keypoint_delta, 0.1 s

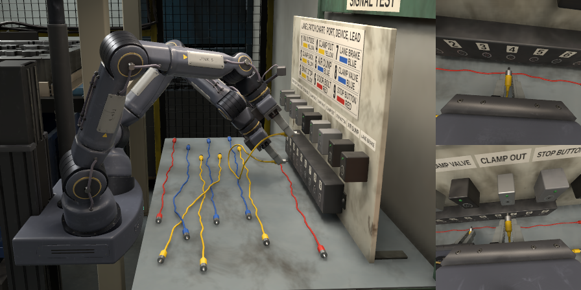R 192 336 1299, 64 77 2, 4 0 -100, 14. L 186 467 1457, 64 77 2, 4 0 -100, 14. Base. Camera 532, 0 28 96, 100 0 0

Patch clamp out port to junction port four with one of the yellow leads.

R501500500500501486499501513 L501500500499500513500499486 B500500500
